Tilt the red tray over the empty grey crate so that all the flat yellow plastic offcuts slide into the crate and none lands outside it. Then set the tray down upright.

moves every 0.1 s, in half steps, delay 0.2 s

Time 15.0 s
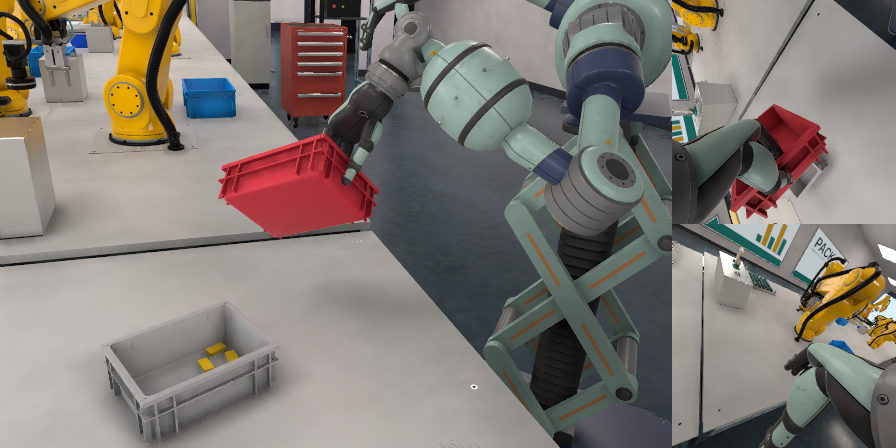C524 R532534571500600500412500547096t515488623i521606624m504606625r487607622e600489629 L508567441479574435560457432000t515459624i519446624m505450625r487454619e590562416

L551534548540500495500e528522504
L552548549540500498500t497467482r499504497e541536512
L553560552539500500500r498502497
L554570554538500502500
L553576556537502501500r501505497
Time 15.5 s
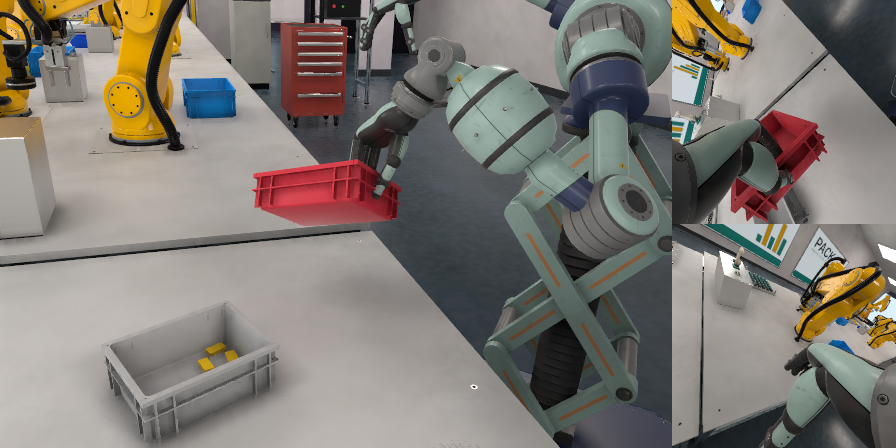C524 R532534571500600500412500547096t515488623i521606624m504606625r487607622e600489629 L521579455483592465559481422000t515459624i519446624m505450625r489453618e603575420

L549582554534502501500
L544586551533502503500
L539592544533502503500r500504497
L534596534533502503500
L528598523535504504500e554532566
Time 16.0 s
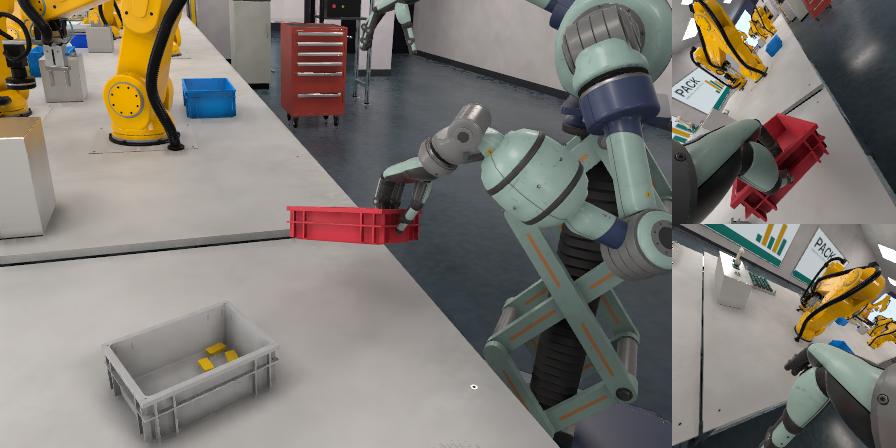C524 R532534571500600500412500547096t515488623i521606624m504606625r487607622e600489629 L533601470481598495558506419000t515459624i519445624m505450625r489453618e627590436

L521594515534504506500e537526561
L514584508520502505500e514520543
L508572502508502502500e498514527
L504550500e491508508
L503530499e489500496
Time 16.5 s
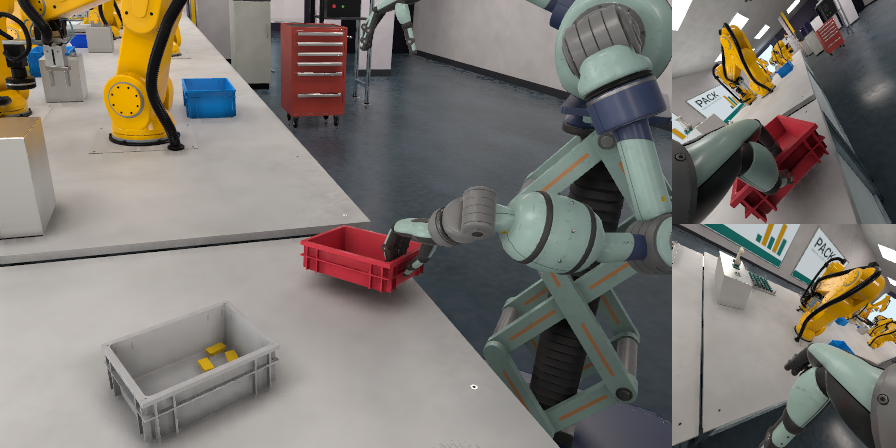C524 R532534571500600500412500547096t515488623i521606624m504606625r487607622e600489629 L537625475479596516556525421000t515459624i519445624m505450625r489453618e640595449

L504514498e485502494
L504504498e483504497
L503500499
hold
Lt498475488i501517492m500510494r500502499
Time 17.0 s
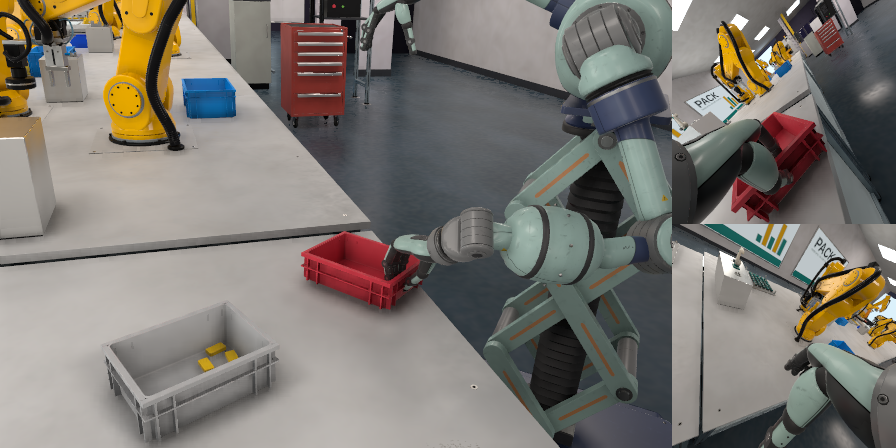C524 R532534571500600500412500547096t515488623i521606624m504606625r487607622e600489629 L537629475479596516555526421000t515459624i519445624m505450625r489453617e640594448

L501500498t498491497i501506498m500504498r500501500
L501502498t499500500i498500500m501500500r500499500
Lt498499499i495498500m502499500
Lt499500499i498498500r500500499
Lm500499499
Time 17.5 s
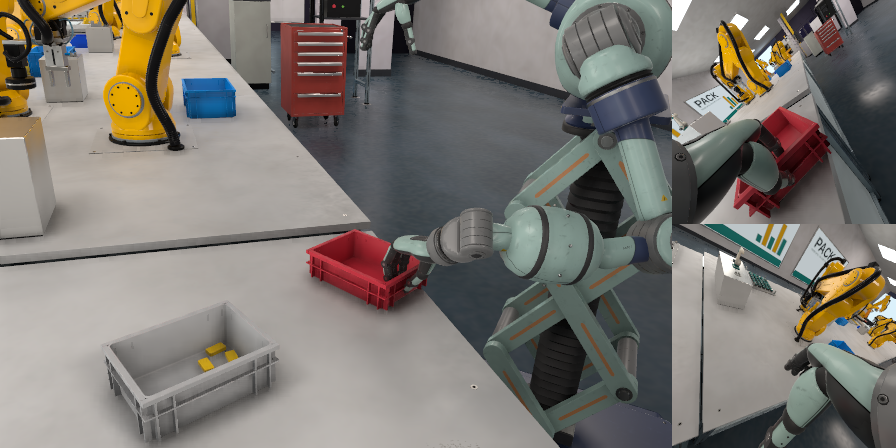C524 R532534571500600500412500547096t515488623i521606624m504606625r487607622e600489629 L537630475479596516555525421000t516461624i520444624m505448625r488451618e640594448

Lt499502500i499497500m500497500r500498500
Lt499507500i500492501m500490500r500494500
L503498499t498512500i500488501m500486500r500488502
L503490499t499512500i501487501m499486500r500483503
L503478499t500511500i501487500m499488500
L503464499t500510500i501488500m499489500r500487502
